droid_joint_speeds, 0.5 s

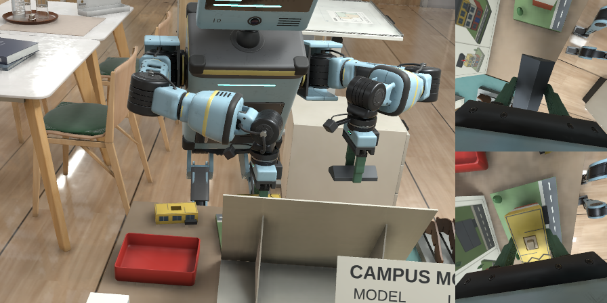R joints 130 11 -99 81 98 -84 -19, 547 -9 836, 0 0 -100, -100 2 0, 55. L joints 134 42 -89 97 -81 97 -36, 541 222 921, 0 0 -100, -100 1 0, 55. Torso joints 306. Base. Camera 1783 -279 1568, -90 13 -43, 12 99 5

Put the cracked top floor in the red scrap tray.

[0.04, 0.00, 0.04, 0.00, 0.03, -0.06, 0.00, 0.60, 0.00, 0.00, 0.00, 0.00, 0.00, 0.00, 0.00, 0.60, 0.000, 0.000, 0.000, 0.000]
